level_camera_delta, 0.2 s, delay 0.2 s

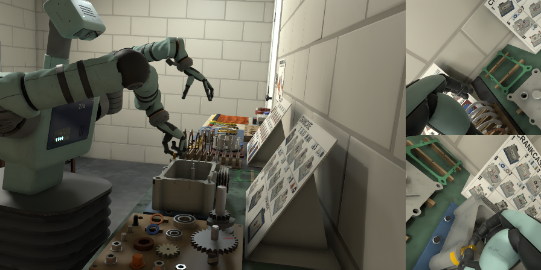R -71 279 1104, 0 100 0, 93 0 -36, 1, tips 16 28 90, 16 46 93, 5 37 53. L -16 110 1352, 0 100 0, -99 0 12, 81, tips 13 10 103, 18 -89 104, 3 -90 105. Camera 1241, 1 18 98, 100 -6 0

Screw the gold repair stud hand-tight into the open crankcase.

R499501502500440501503t500497500i500502500m500500500 L500500501
